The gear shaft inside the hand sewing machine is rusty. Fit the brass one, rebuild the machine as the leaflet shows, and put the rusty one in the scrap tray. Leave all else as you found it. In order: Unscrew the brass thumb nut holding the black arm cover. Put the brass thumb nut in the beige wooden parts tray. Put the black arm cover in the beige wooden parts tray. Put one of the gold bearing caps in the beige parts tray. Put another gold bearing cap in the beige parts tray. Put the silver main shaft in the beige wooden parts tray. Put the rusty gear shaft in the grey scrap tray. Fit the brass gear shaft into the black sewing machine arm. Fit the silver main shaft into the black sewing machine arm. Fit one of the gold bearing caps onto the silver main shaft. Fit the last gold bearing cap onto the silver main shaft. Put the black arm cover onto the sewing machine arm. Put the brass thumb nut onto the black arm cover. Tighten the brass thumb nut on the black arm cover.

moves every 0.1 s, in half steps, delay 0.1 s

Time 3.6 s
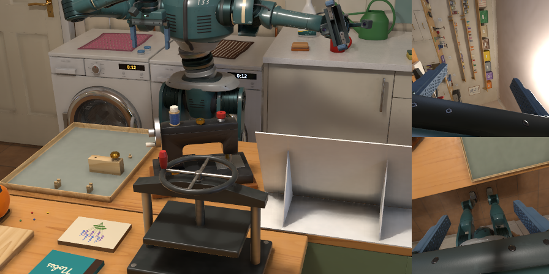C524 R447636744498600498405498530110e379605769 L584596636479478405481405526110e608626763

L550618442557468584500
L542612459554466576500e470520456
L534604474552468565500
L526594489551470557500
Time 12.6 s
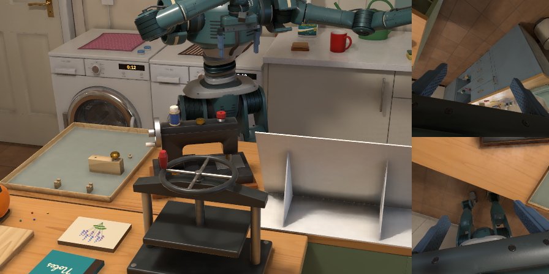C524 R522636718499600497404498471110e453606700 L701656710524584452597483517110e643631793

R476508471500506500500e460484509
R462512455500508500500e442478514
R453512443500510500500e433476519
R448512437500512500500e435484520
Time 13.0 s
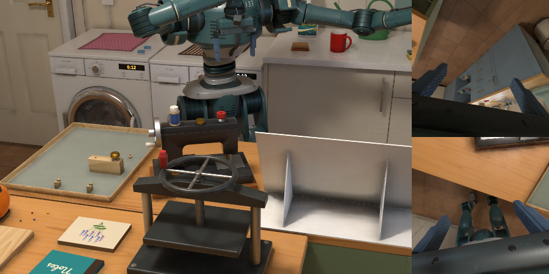C524 R518637712499600497403498474110e445603701 L701656711524584452597483517110e643631793

R448514437500512500500
R448514435500512500500
R446514436500510500500
R448514435498510502500
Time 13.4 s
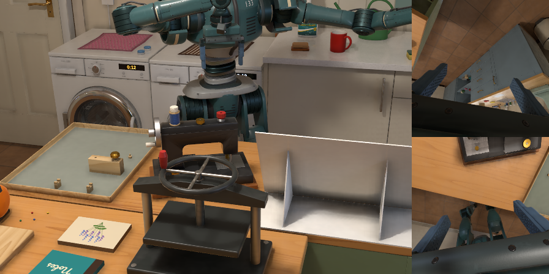C524 R506640698499600498402499483110e433603705 L701656711524584452597483517110e643631793

R450514435500512502500
R450512435500512500500e472508512
R452512435498512500500
R455512442498510500500
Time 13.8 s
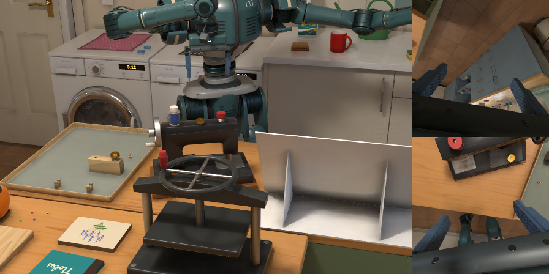C524 R495643684499600498400498491110e425606707 L701656711524584452597483517110e643631793

R462512451500508500500
R471508462500506502500
R481504473500504502500
R490502485
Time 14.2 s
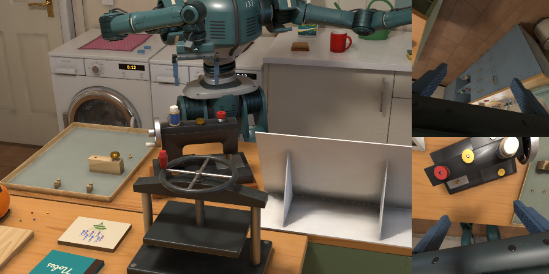C524 R487645673498600498400498497110e422608709 L701656711524584452597483517110e643631793

R497500496498502500500
R500500500
hold
hold
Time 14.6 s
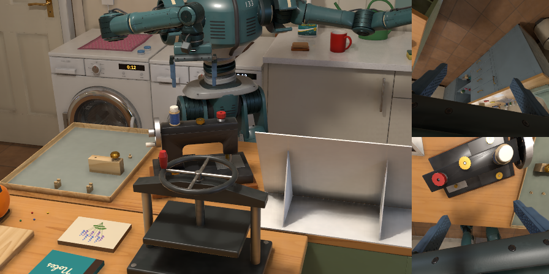C524 R486645671498600497400498499110e422608709 L701656711524584452597483517110e643631793

R503500496500506500500
R503502490500516500500
R506504487500524500500
R506506483500530500500
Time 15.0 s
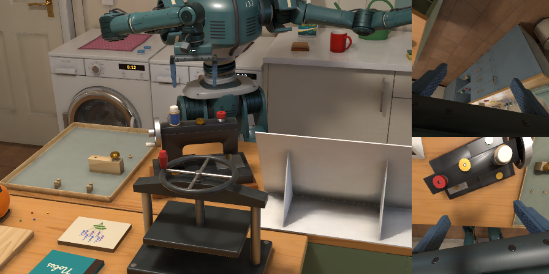C524 R486645670498600497400498504110e423608709 L701656711524584452597483517110e643631793

R506504483500534500500
R508502483500534500500
R509500481500534500500
R509500481500534500500
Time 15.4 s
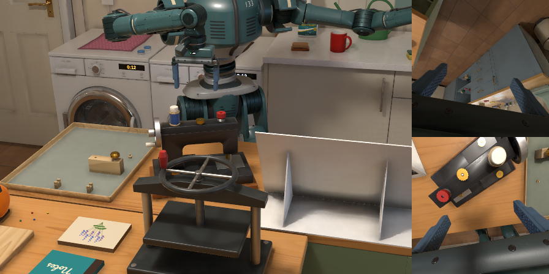C524 R487646667497600498404498528110e425608707 L701656711524584452597483517110e643631793

R508502483500534500500
R508504483500534500500e513492496
R508504483500534500500
R509504481498534500500
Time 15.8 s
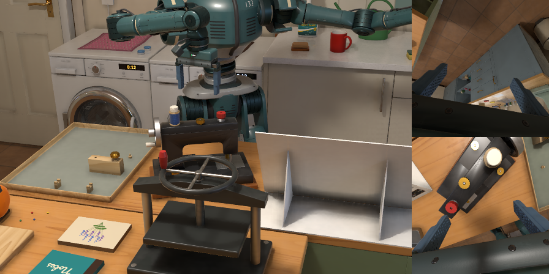C524 R489647663497600499414498551110e429607706 L701656711524584452597483517110e643631793

R507506481498534500500
R509506481500534500500
R510506483500534500500
R508504483500534500500
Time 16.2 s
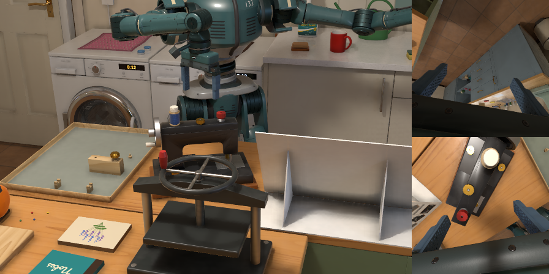C524 R490648658497600500430498571110e432607704 L701656711524584452597483517110e643631793

R507502481500534500500
R507502481500534500500
R509502481498534500500
R508504483498534500500
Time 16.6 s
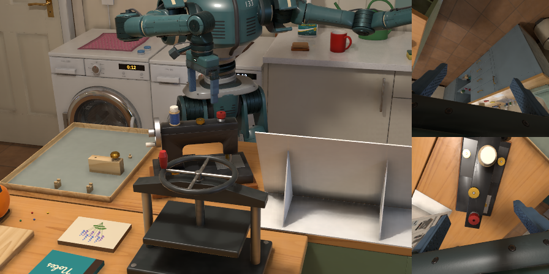C524 R492649654496600501451498587110e436607703 L701656711524584452597483517110e643631793

R506504485500530500500
R506502487500524500500
R504500488500518500500
R503502492500514500500
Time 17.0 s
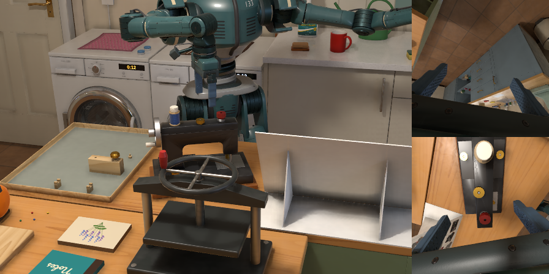C524 R493649651497600501471498596110e439607702 L701656711524584452597483517110e643631793

hold
hold
hold
L498502498500502498500
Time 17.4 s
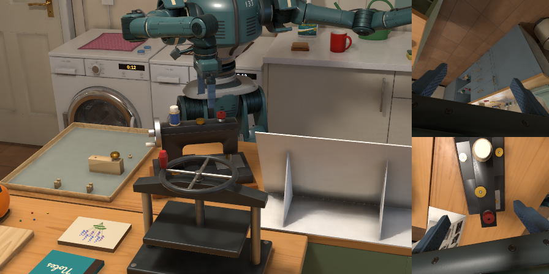C524 R494649650497600502477498597110e440607702 L701656711524584452597483517110e643631793

L491508489505508495500
L478520471512518483500
L459530446520530472500
L439542425528544459500
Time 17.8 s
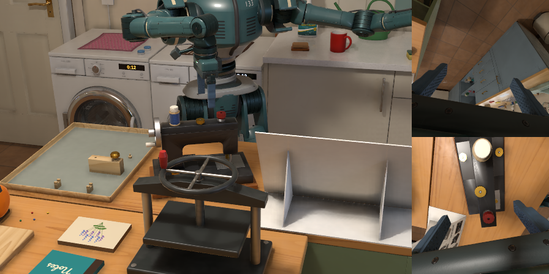C524 R494649650497600501477498597110e440607702 L698659706526585454596474507110e643632791

L416548406533558448500
L390550390535570438500
L359546376536582430500e461536432
L324542369535594422500
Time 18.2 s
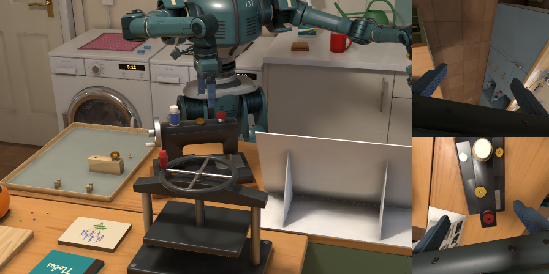C524 R494649650497600501477498597110e440607702 L678668685541581459570443456110e638636780

L286534366531602417500
L248524376524608412500e433538428
L211514397514612411500
R498500500 L183506427506612412500e423540439
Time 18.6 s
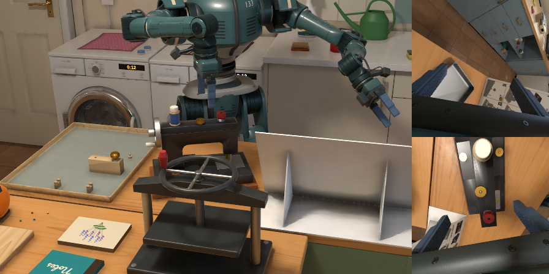C524 R494649650497600501477498597110e440607702 L636674659550565442490438422110e626644765

L170494466495608415500
L168484506484602421500e419532455
L181474546475596428500
L211472578470586439500e429524470
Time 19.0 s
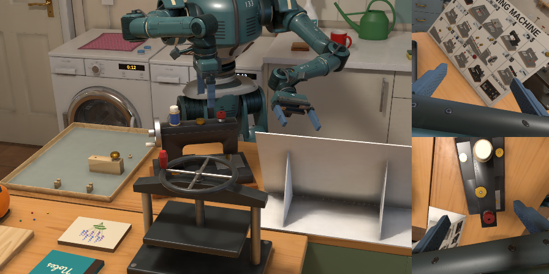C524 R494649650497600501477498597110e440607702 L556673652516534407406478476110e609651752

L251470598466574451500
L297470602469562462500e446516485
L274474619477570473500
R478502499 L528500473502486502496e510496501 B500500500
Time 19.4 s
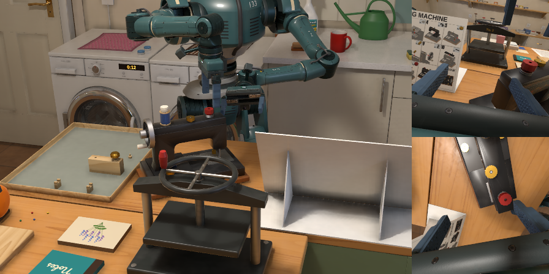C524 R497649650496600501477498597110e441607701 L512667673478514403404514523108e597655748

hold
L594512444507476511500
hold
L500496502
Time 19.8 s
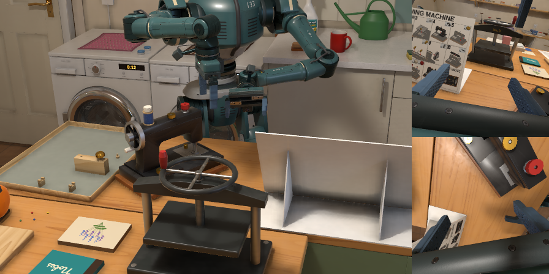C524 R495650650496600502477498597110e441607701 L523668665491516402401510511103e598655748

R489502505500498500500 L503498504500498500507
R488506511500492500500 L514500514
R475508521500486500493 L516496532
R457510533500482500500 L517490553
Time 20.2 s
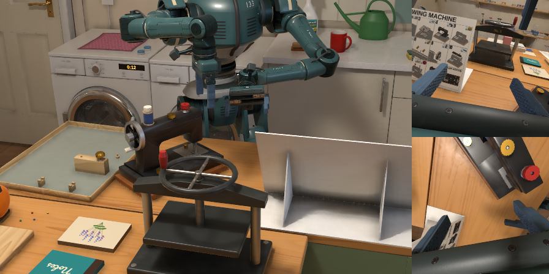C524 R492650652497600501473498596110e439608702 L524667668492516402401510510110e599655749

R450514540500478500490 L520488561
R450516540500476498500 L526488562
R448516539500474498495 L519490557498504500500
R446514541502474500500 L503492551495514495500
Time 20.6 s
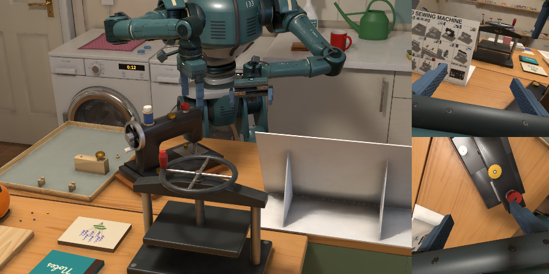C524 R482653660497600500457499590094e426610706 L528665681491516402401510510110e606656753

R450512540502476500496 L490492547493522491500
R459512535500480500500 L484490546491526491500
R466512528500484500500 L482490544489526490500
R475508519502488500500 L485490538491524493500
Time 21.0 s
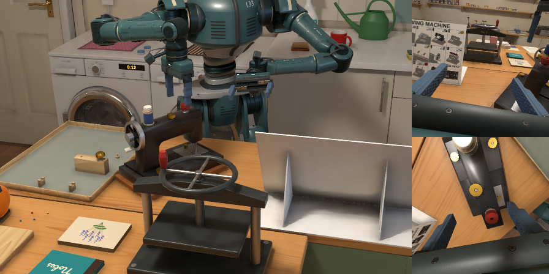C524 R472656668497600499443499582089e414613713 L526663692476511404405516525110e614654758

R485504510502492500500 L486494530493520493500
L489496521495514495500
R498500500500500500503 L492498513496510497500e510488501
hold
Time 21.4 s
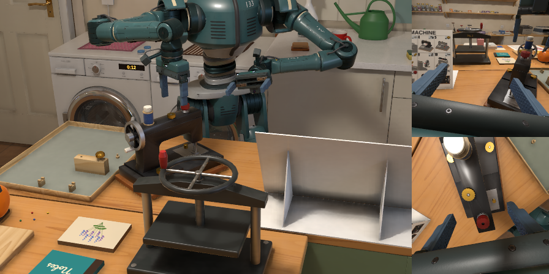C524 R469657670497600500439498579090e410614716 L523662698464508407410522537110e618652760

R500500500500500500496
hold
hold
hold
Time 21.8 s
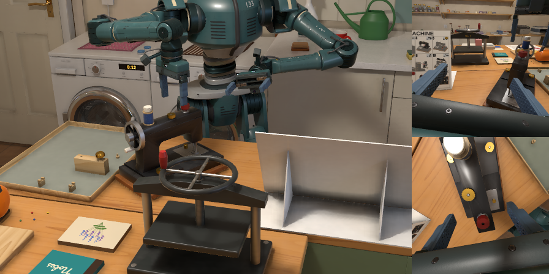C524 R469657670497600500439498579089e410614716 L523662698463508407410522538110e619651760

hold
R503508496500500500495
R505518495500500500488
R507532493
R509540493500500502496
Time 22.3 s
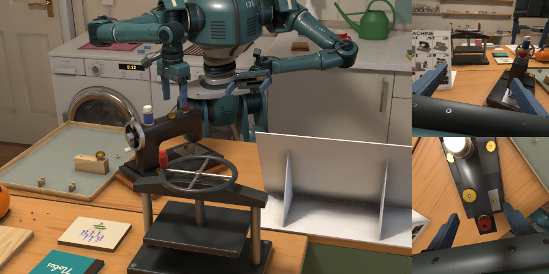C524 R470659669497600500439498579077e411614716 L523662698463508407410522538110e619651760

R505548495
R500550498500500500497
R498552500e496510503
R498548500
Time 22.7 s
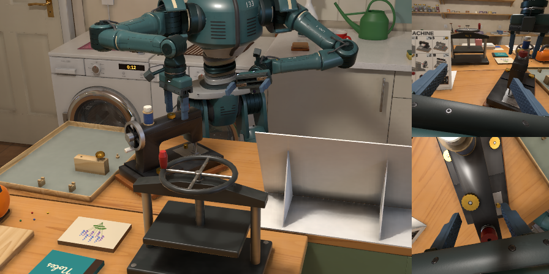C524 R471670668497600500439498579070e412617715 L523662698463508407410522538110e619651760

R500542498
R502536498500500500497
R502526500500500500507
R502518500
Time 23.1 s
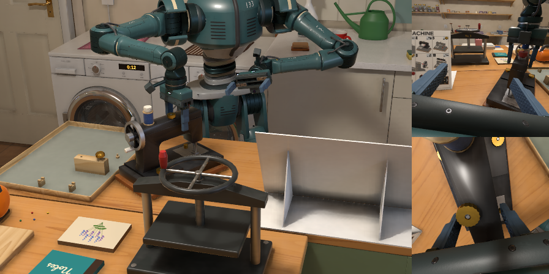C524 R471678668497600500439498579067e412620715 L523662698463508407410522538110e619651760

R502510500
hold
hold
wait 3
R500500500500500500460
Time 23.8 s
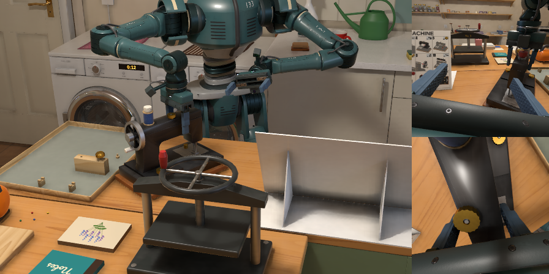C524 R471680668497600500439498579067e412621714 L523662698463508407410522538110e619651760

R500500500500500500460
R500500500500500500460
R500500498498500500460
R505500493498500500460
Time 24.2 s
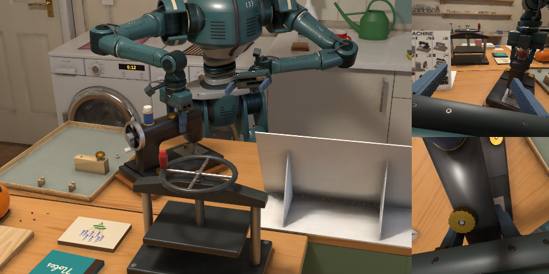C524 R471680669496600501439497579048e412621715 L523662698463507407410523538110e619651760

R505500493500500500460
R505500493500502500490
R505500493500502500490
R505500493500502500490
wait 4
R505496491
R505492491
R509492491
R512492489500506500500
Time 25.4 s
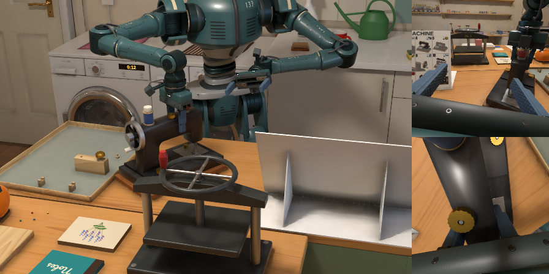C524 R471680669497600500438498578044e411621715 L523662698463508407410523538110e619651760

R518492488500508500500
R522492487500510500500
R528492486500514500500 L504500499500500500500
R532492486500516500500
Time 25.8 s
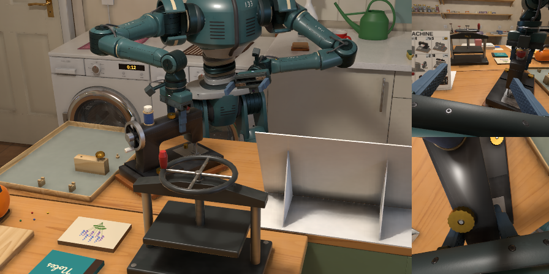C524 R471680669496600500439498579044e412621715 L522662699463507407410523538110e619651760

R534492486500516498500
R536492485500516498500
R539494483498518498500
R534492484500512500500
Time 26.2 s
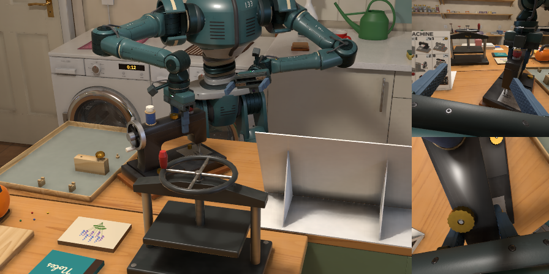C524 R474680667496600500445498583044e414621713 L523661698463508407410523538110e619651760

R532494488500512498500
R530494488500510498500 L502502498
R534494486500512498500
R536494485500514498500
